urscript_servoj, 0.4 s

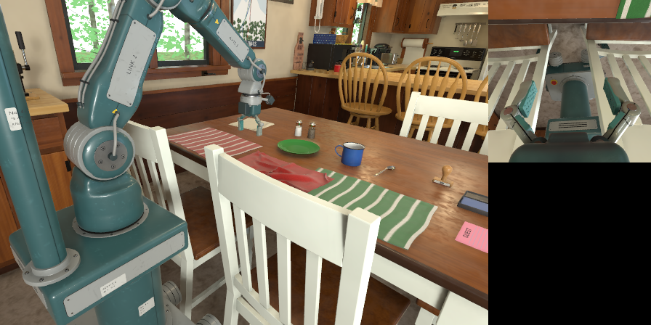R joints 95 20 107 0 53 -2, -19 -469 949, 0 0 -100, -100 6 0, 70. Base. Camera -585 248 1232, 58 -71 -39, -77 -64 3
servoj([1.6531, 0.3550, 1.8629, 0.0000, 0.9235, -0.0262])
rq_move(0)
set_base([0.000, 0.000, 0.0000])

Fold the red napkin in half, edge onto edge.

halt
